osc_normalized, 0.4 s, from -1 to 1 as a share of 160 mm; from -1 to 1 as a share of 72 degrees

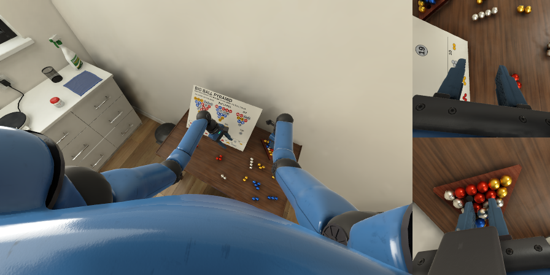R 558 -348 51, -13 -13 -98, -72 69 0, 24. L 496 -51 116, -16 -63 -76, -85 48 -22, 49. Base. Head 9 62. Camera 94 10 903, 47 7 -88, 15 -99 0

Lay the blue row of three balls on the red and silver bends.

[-0.146, -0.098, 0.249, 0.052, 0.045, 0.209, -0.35, 0.000, 0.000, 0.000, 0.000, 0.000, 0.000, -0.04, 0.000, 0.000, 0.000, 0.000, 0.000]
